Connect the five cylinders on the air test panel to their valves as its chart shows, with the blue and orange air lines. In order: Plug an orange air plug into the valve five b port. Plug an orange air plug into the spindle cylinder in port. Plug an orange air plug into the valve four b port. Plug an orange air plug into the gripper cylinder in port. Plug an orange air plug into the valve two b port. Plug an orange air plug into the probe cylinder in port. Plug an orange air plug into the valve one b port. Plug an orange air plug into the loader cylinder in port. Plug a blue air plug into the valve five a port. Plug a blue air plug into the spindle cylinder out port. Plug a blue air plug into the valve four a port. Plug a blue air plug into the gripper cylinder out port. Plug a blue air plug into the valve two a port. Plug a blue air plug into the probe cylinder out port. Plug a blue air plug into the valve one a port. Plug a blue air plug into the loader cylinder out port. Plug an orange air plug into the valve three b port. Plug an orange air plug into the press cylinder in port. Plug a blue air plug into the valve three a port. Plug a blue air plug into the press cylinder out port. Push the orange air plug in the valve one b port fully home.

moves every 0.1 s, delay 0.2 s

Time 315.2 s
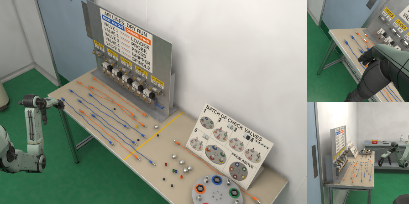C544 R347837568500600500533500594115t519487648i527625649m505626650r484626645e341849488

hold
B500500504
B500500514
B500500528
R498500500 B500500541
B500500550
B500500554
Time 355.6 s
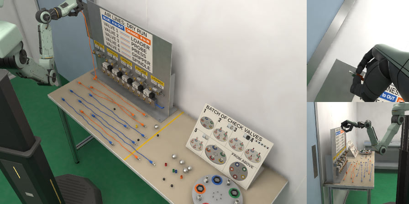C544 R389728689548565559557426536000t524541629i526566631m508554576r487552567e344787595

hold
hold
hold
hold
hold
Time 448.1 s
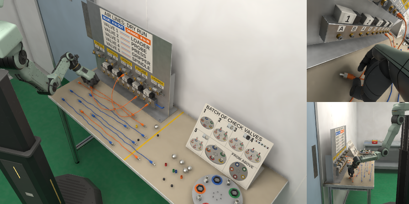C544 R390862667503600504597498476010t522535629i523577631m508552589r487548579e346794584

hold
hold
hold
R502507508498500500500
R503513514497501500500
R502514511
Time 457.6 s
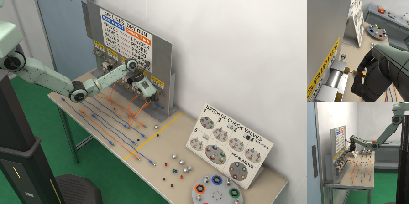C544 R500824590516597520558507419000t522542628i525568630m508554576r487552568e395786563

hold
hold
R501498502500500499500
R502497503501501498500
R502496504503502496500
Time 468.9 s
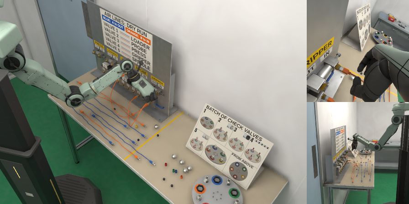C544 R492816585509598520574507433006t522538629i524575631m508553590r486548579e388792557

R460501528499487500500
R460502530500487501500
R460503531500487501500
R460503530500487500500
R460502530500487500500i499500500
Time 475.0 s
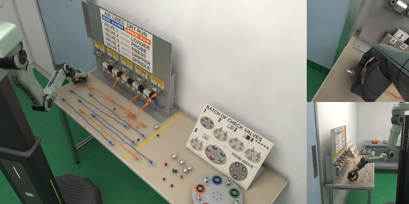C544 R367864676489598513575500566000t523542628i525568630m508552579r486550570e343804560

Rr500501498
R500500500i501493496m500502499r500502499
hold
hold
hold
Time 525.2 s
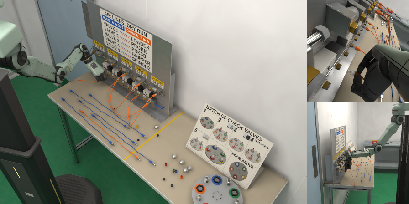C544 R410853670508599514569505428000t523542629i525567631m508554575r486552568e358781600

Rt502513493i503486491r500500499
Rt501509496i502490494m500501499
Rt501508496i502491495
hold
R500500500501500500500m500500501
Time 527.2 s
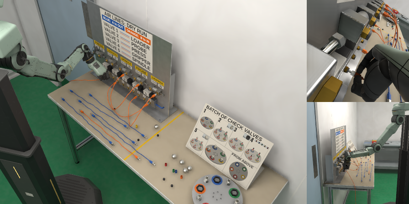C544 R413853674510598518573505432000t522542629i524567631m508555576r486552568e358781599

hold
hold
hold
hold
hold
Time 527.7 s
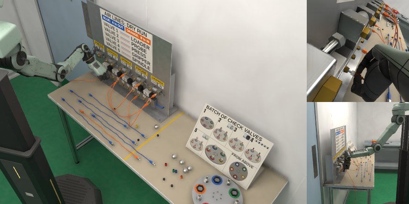C544 R413853673510598518573505432000t523542629i525567631m508555576r486552568e358781599

hold
hold
hold
R502500502
R503500504
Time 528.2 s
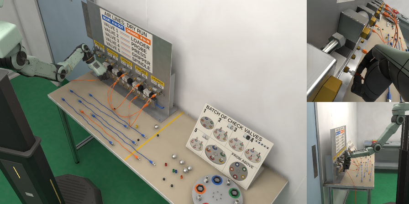C544 R413853674510598518573505432000t523542629i525567631m508555576r486552568e358781599

R504500505
R504499506501499500500
R505499506
R505499507
R506498509
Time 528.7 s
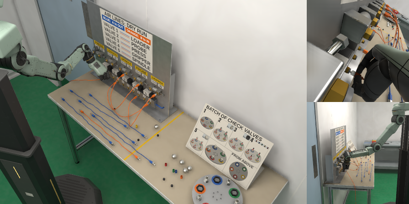C544 R414853674510598519574506433000t522543629i525568631m508555576r486552568e359780600

R506498510
R506499510
R506498509
R507498510501500499500
R508498512502500498500
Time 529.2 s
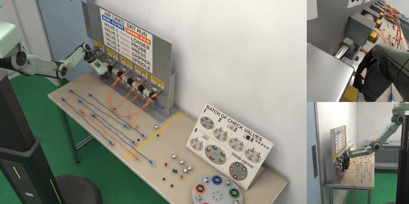C544 R415853676510598519574506433000t521543629i524568631m508555576r486552568e360778603

R501502501500500500500
hold
R500502500
Rt504518490
hold
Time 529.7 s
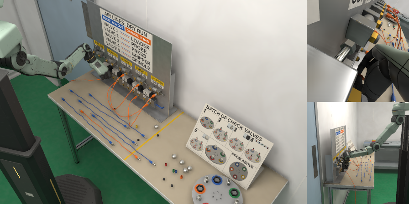C544 R416853676510598519573506432000t521543629i525568631m508555576r486552568e360778603

hold
R499501500
R498501499
hold
hold
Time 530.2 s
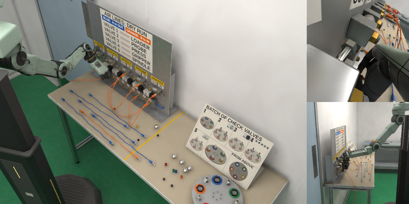C544 R416853676510598519573506432000t521543629i525568631m508555576r486552568e360778603

R500500500500500500500
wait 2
R499500500
Rt503516491i503484490
Rt501507497i501493497
Rt500499500i500499500
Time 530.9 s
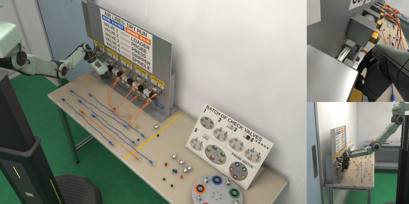C544 R416853676510598519573506432000t521543629i525568631m508555576r486552568e360778603

Ri500501500
Rt500499500
Rt500499500i500501500
Rt500497500i500503500
Rt500495500i499506500m500499503r500499502
Rt501495500i499507499m500499507r500497507
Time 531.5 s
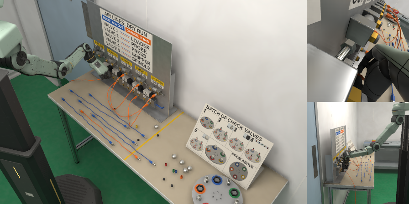C544 R416853676510598519573506432003t521540629i525570631m508555576r486552568e360778603

Rt501499500i499503499r500497508
Rt501501500m500500507r500498508
R497498496t501502500m500500506r500499505
R491498491499500501500t501499500i500501500m500499506r500500504
R486499487499502500500t500495500i499505500m500500503
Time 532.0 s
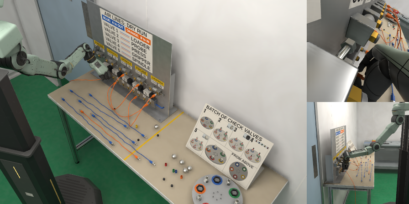C544 R415853676510598519573506432007t522538629i524575630m508553585r486548577e359779602

R483501487499504498500t500494500i499506500m500500502
R481504489499507497500
R481506492499508497500
R485509494499507498500t500499500
R489511497499507498500
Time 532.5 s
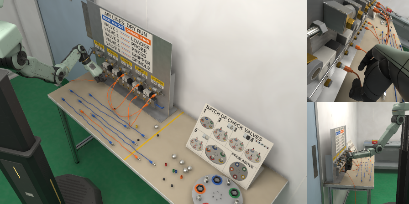C544 R406854669515597517567502426016t522532629i523581631m508553589r486549580e354784597

R493510498
R496509499
R498506499
R500501500500500500500
R500500500t500501500i500499500
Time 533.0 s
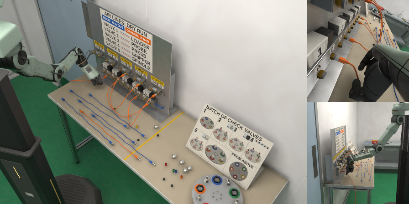C544 R403859668518597515562500422016t522532629i523581631m508553589r486549580e353782600

Rt500504500i501495500
Rt500505500
Ri501495500
Ri500495500
Ri500495500
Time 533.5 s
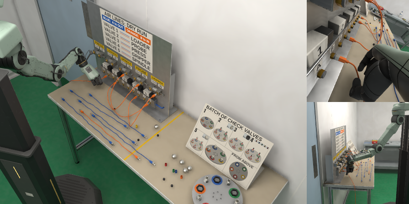C544 R403859668518597515562500422010t522536629i524576631m508553589r486549580e353782600

Rt500502500i500495500
Rt500503500i501495500
Rt500503500i501495500
Rt500503500i501495500
Rt500504500i500495500
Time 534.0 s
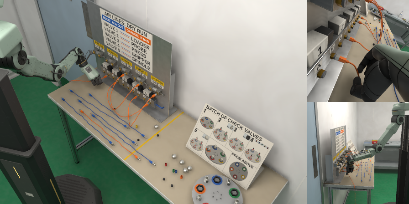C544 R403859668518597515562500422003t522539629i525569631m508553589r486549580e353782600

Rt500504500i500495500
Rt500505499i500495499
Rt500505500i501495499
Rt501506499
Rt501502499i500499500
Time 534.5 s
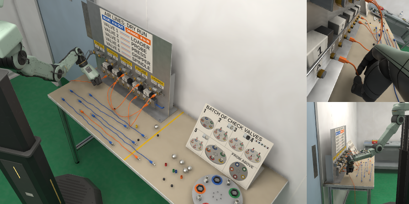C544 R403859668518597515562500422000t522542630i525563631m508553589r486549580e353782600

Rt501505497i501495497m500499499r500500499
Rt501509495i501492495m500500496r500500496
Rt502511494i502490494
Rm500500496r500500496
Rm500500496r500500497
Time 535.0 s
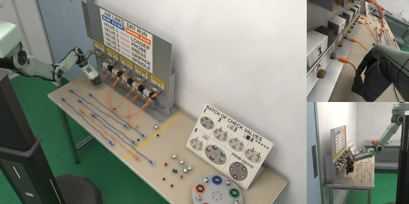C544 R403859668518597515562500422000t522545629i525561630m508553586r486549576e353782600

Rt501509496r500500497
Rm500500496r500501497
Rm500500496r500501497
Rr500501497
Rt501509496m500500497r500501497
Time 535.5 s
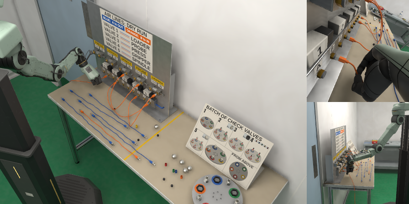C544 R403859668518597515562500422000t522545628i526560629m509553580r486550572e353782600

Rm500501497r500501497
Rr500501498
Rr500501498
Rr500501499
hold
R498499502500502500500t501508496i501494496r500500501
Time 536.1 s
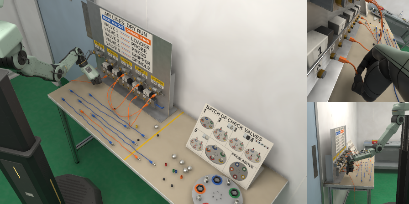C544 R403859668518597515562500422000t522546628i526560629m509554576r486551567e353782600

R496498505500506499500t500499500i499505500m500500502r500498504
R495498506500507499500t500487500i498520501m499500506r500497509
R497499504500504500500t500481501i497524501m499499512r500499508
R499500501t500484500i497522500r500499507
R500502499t500490501i499511500m500499507r500499505
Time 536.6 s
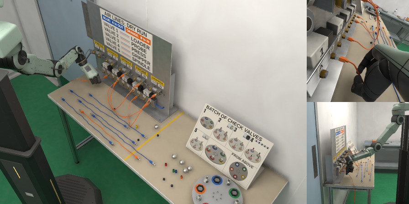C544 R401859670520597513556500417011t522535629i524577630m508553582r486549575e353777606

R500503499t500496500i499503500
hold
Rm500500501
hold
hold
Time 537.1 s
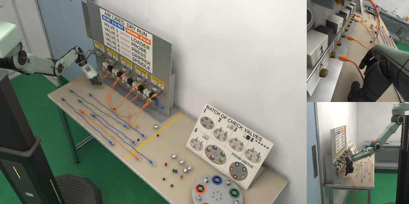C544 R401860670520597513556500417025t522526629i522587630m508552589r486548580e353777606

hold
hold
hold
hold
R500502500t500503500i500497500
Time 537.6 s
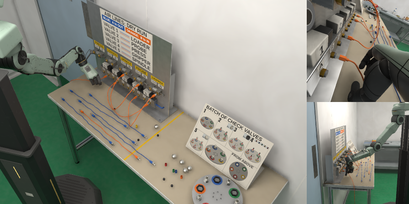C544 R401859670520597513556500417025t522526629i522587630m508552590r486548580e353777606

R500503500t500505500i501495500
hold
Rt500503500i501495500
Rt500502500i500495500
Ri500495500
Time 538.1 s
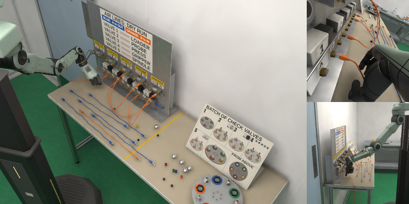C544 R401860670520597513556500417018t522530629i523582630m508552590r486548580e353776606

Rt500502500i500495500
Rt500503500i501495500
Rt500504500i501495500
Rt500504500i501495500
Rt500504500i500495500
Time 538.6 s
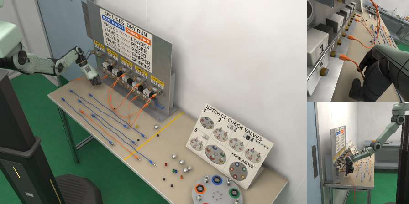C544 R401860670520597513556500417010t522534629i524574631m508552590r486548580e353776606

Rt500503500i500495500
Rt500503500i500495500
Rt500503500i501495500
Rt500504500i501495500
Rt500505500i501496500
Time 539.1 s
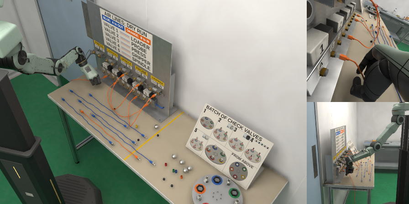C544 R401860670520597513556500417001t522539629i525567631m508552590r486548580e353776606

Rt500505500i500497500
Rt500505500
Rt500505500
R493498501500499500500t500505500
R485496501500498500500t500501499i500499499
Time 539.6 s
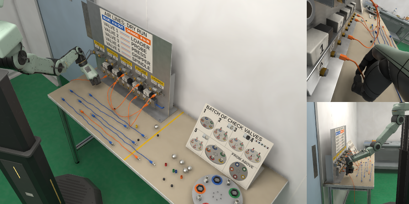C544 R401860670520597513556500417000t522546629i525563631m508552590r486548580e353776606

R476494502500495499500t500503497i501495497m500500499r500501499
R470492502501492498500t501506496i502492496m500499496r500500496
R463488503501489498500t501509495i502490495
R459485503501487498500m500500496r500500496
R458480503502486498500m500500496r500500497
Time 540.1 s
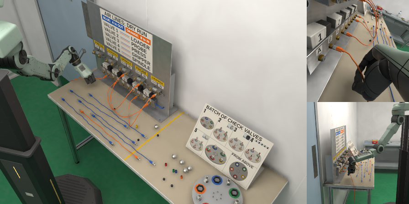C544 R387856671520597517566500424000t522547628i526561630m508552587r486548577e345784598

R460476503502485498500i501492495m500500496r500500497
R462473503502484498500m500500496r500501497
R464470504503484498500t501509496m500500496r500501497
R466467503503484498500m500500496r500501497
R468464501503483498500m500500497r500501497
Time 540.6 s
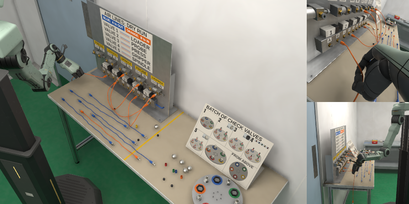C544 R366842673517595526584500446000t522548629i527561630m508552580r486549572e335793586

R471462494504483498500m500501497r500501497
R475462486504483498500r500501498
R482465477503485498500m500502498r500502498
R489469470503486498500
R496474464502487499500
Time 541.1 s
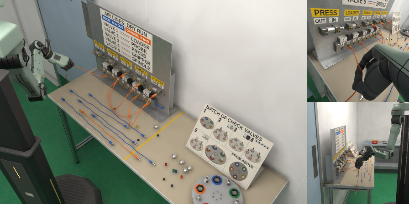C544 R352823668509593536597500475000t522549629i526562631m508553576r486551568e332800572

R501478459501488499500t501508495
R507482457501490498500
R511485456500492498500
R516488457498494499500
R521491459497495499500
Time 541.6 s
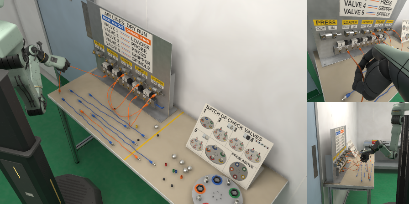C544 R354812646502592540600499496000t522548629i526562631m508554575r486552567e336806549

R527495462497497499500
R531498464496499499500
R534500467495500499500
R536501470495501500500
R538503474495502500500
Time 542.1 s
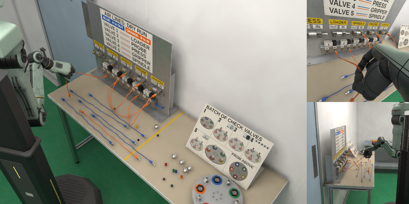C544 R369810625500594533600499502000t522548629i527561630m508554575r486552567e340807531

R540506477494502500500
R542508479494502499500
R543509480494502499500
R544509481495501500500
R544509482496500500500
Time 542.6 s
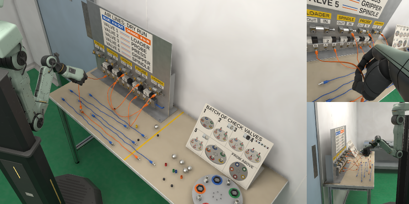C544 R391813612500597524600501500000t522548629i527561630m508554575r486552567e337807527

R544509482496500499500
R544509482496499499500
R544509482497498499500
R544509482497498498500
R539509483498498498500
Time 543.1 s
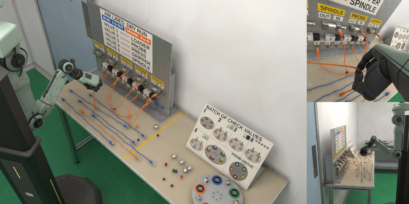C544 R415818602498599517600502503000t522548629i527561630m508554575r486552567e338807532

R533507485499498498500
R525505489499498498500
R518503492
R511502495
hold
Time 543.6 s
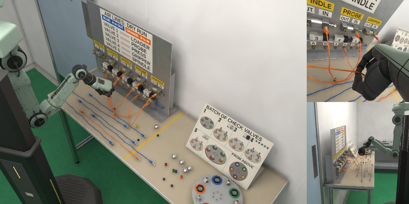C544 R431822595499599514600500507000t522548629i527561630m508554575r486552567e341807535

hold
hold
R500499500500500500500
hold
hold
